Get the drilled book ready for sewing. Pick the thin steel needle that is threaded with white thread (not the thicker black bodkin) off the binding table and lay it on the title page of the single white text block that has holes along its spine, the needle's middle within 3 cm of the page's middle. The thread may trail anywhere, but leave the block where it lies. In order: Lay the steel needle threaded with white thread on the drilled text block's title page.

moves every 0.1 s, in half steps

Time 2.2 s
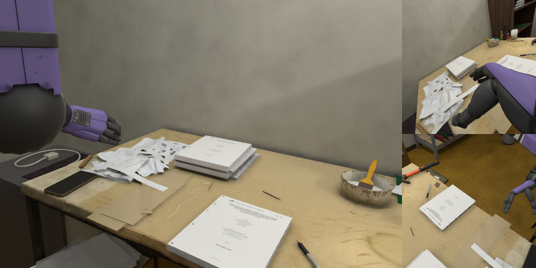C518 R433559442485556581599505515093t515490622i521603619m504605623r487605619l472601598e447522336

hold
Rm500499500
Ri498500500m500485501r500493502l500498501
Ri496500500m500461494r500464501l501481507
Ri495500499m501442477r501441485l504457503
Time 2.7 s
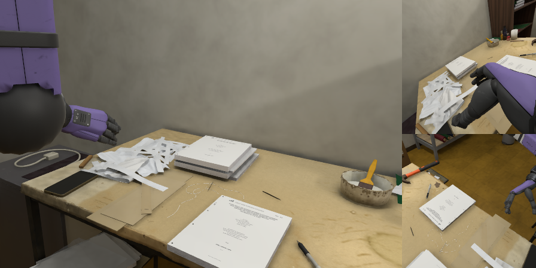C518 R433559442485556581599505515087t515490622i519603619m504580622r487585623l472592603e447522336

Rm502447465r503437465l509439482
Rm502468470r505459461l509450468
Rr503483471
Rm501497493r501497490l503492483
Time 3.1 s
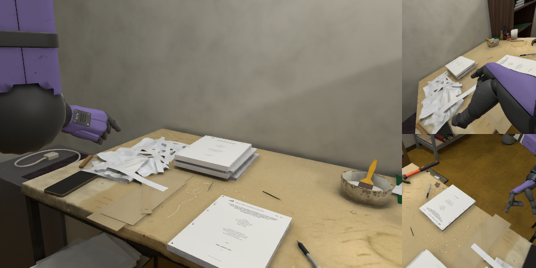C518 R433559442485556581599505515065t515490622i516603619m506537589r491532583l481534575e447522336

Rt500501500i500499500r500499493l502498494
R505504507496502497500t500509500i499492502l501499497
R512512519489504494500t500512500i499490503
R521520535482506490500t500511500i499491503
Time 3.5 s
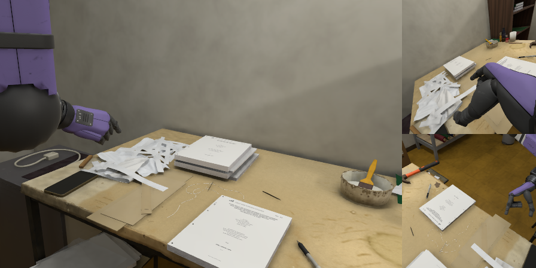C518 R435561445489561578599502513052t515499622i515596621m506537587r491532579l482532571e445522337

R531524547474508489500t500509497i500491499
R544524556468508487500t500511489i501486487
R555520558466508487500t500511487i501487484
R566518558466506489500t501511487i501490485
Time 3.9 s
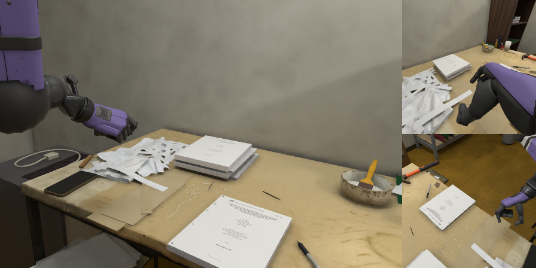C518 R446567456499578562600495507031t515512611i516580609m506537587r491532578l482532571e436521351

R572514559465506493500t501512491i501491493
R582506558464506495500t502511494i502490498
R591494553464504497500t501512497i501488500
R595488544463504501500t501511499i502488499
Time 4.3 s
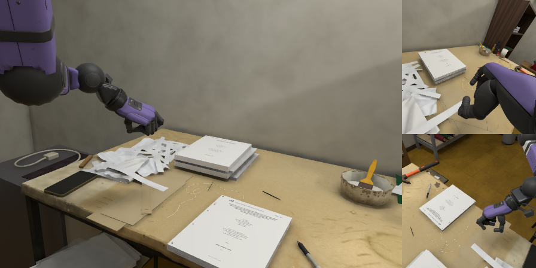C518 R464568468504592539600493505011t517526604i517568605m506536587r491532578l482532571e434516371

R597484536467504503500t500507500i500498500
R598480528471502504500t501503498i501496498m500499498r500499498l501500499
R604480519471500504500t500496499i500497499m499500500r500500499l501500500
R604476513474500507500t500499500
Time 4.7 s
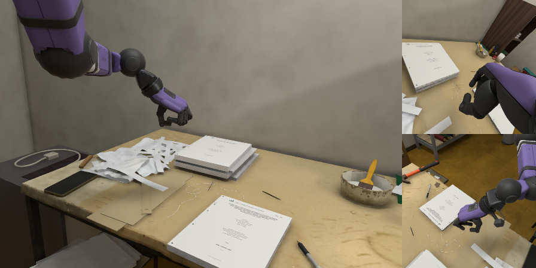C518 R486564473501598517600498505005t518529603i518563604m506536586r491531578l482532570e440507389

R601470506476500507500t500502501m500500501
R592472500480498508500
R580476500484498509500t500504500
R564482495487500505500t500505497i501494497m500500499r500499498l500500499
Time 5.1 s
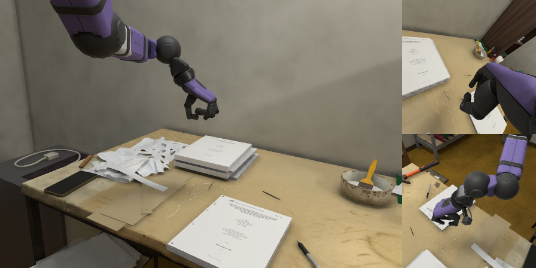C518 R505559473494600503600505506001t518533604i518562604m506536587r491532578l482532570e451498401

R550484496491500504500t501511494i502488493m500498496r500499496l501499497
R531490496493500503500t500502499i500498499m500501500r500500499l501500500
R515496497t500498502i499505503r500500501l500501502
hold
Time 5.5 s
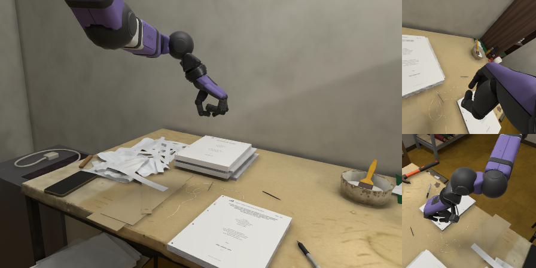C518 R511557472493600499600507506000t518536603i519559603m506537586r491531578l482532570e455494404

Rm500500501r500500501
hold
R498502500
R500510500l501500500e500514498
R500522500e500526498
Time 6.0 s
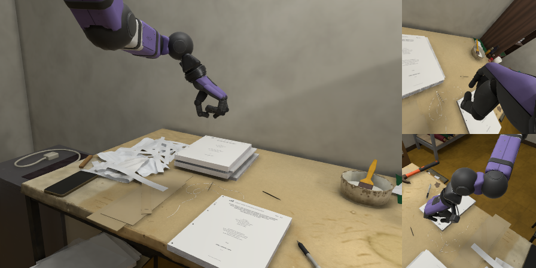C518 R510558472493600499600507506000t518535604i518561604m506536587r491531578l481533571e455495404

R500532500e500534498
R500540502e500540498
R500550500e500546498
R500556500e501548496
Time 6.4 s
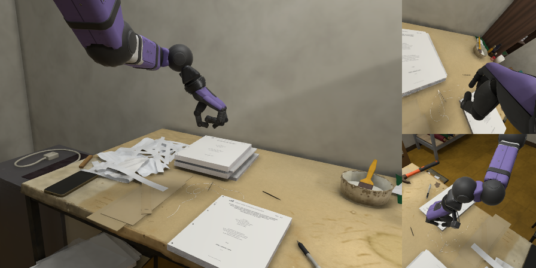C518 R510567472493600499600507506000t518535604i518561604m506536587r491531578l482532570e455504404

R500552500e501546496
R500544500e500544498
R500540500e500544498
R500542500e500544498
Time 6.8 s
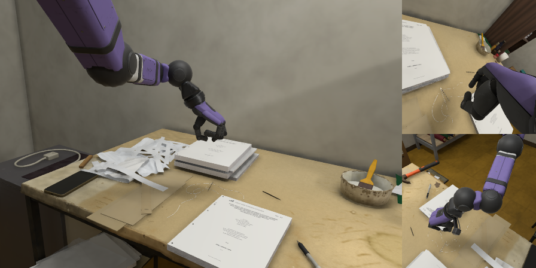C518 R510577472493600499600507506000t518535604i518561604m506536587r491531578l482532570e455514404

R500544500e500544498
R500544500e500544498
R500542500e500544498
R500542500e500544498
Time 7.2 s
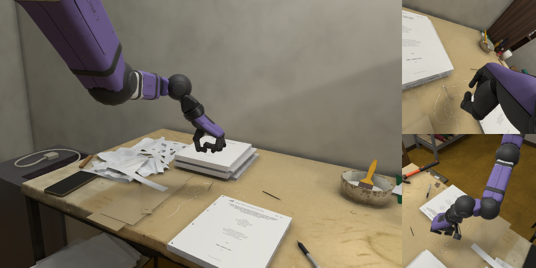C518 R510587472493600499600507506000t518535604i518561604m506536587r491531578l482532570e455523404

R500542500e500544498
R500544500e500544498
R500544500e500544498
R500542500e500544498
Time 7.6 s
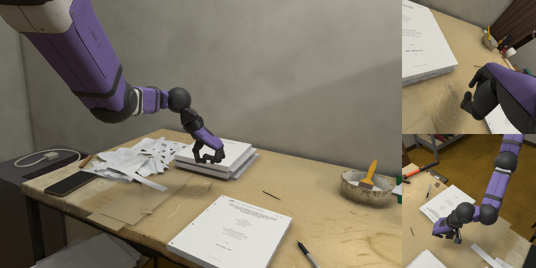C518 R510596472493600499600507506000t518535604i518561604m506536587r491531578l482532570e455533404

R500540502e500544500
R500542502e500544500
R500540500e500544500
R500532498e500542500
